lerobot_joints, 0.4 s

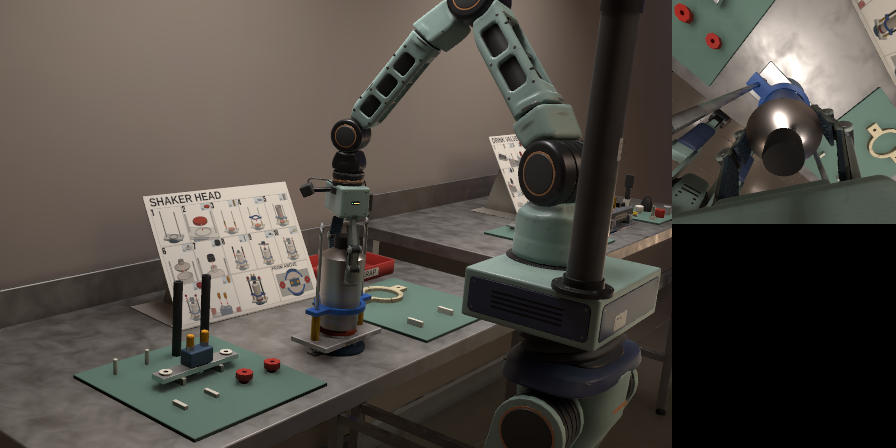R joints 21 36 24 113 -24 36 -41, 478 -13 155, 0 0 -100, 86 -51 0, 89. Torso joints 442. Base. Camera -506 1276 619, 60 -77 -22, -78 -63 7
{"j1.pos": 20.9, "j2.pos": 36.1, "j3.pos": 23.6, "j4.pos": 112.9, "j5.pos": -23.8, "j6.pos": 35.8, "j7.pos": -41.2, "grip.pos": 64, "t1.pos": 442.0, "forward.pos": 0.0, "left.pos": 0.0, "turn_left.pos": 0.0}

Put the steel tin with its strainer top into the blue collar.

{"j1.pos": 21.0, "j2.pos": 36.1, "j3.pos": 23.6, "j4.pos": 112.9, "j5.pos": -23.7, "j6.pos": 35.8, "j7.pos": -41.4, "grip.pos": 80, "t1.pos": 442.0, "forward.pos": 0.0, "left.pos": -0.1, "turn_left.pos": 0.0}
